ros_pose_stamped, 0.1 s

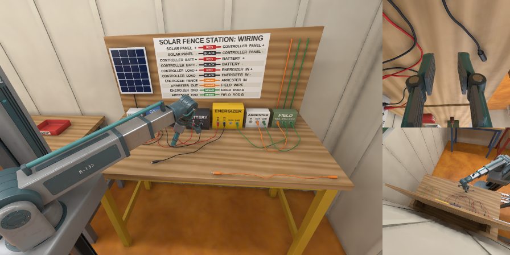R 389 490 93, -37 2 -93, -5 -100 0, 28. Base. Camera 596 -264 673, -13 83 -54, 99 12 -5
pose: {position: {x: 0.3892, y: 0.4896, z: 0.0929}, orientation: {x: -0.982, y: 0.025, z: 0.189, w: 0.006}}
gripper: {position: 0.0276}
base: {forward: 0.0000, left: 0.0000, turn_left: 0.000}

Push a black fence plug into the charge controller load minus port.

pose: {position: {x: 0.3457, y: 0.4563, z: 0.0889}, orientation: {x: -0.978, y: -0.087, z: 0.189, w: -0.015}}
